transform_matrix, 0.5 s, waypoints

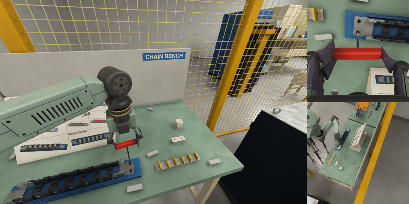R 536 -31 151, 0 0 -100, 0 100 0, 79. Base. Head -20 31. Camera 240 -31 503, 80 -29 -52, -34 -94 0
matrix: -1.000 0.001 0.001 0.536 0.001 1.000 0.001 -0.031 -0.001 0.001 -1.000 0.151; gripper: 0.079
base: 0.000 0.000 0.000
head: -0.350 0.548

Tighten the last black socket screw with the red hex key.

matrix: -0.451 -0.893 0.000 0.534 -0.893 0.451 0.001 -0.030 -0.001 0.000 -1.000 0.151; gripper: 0.070
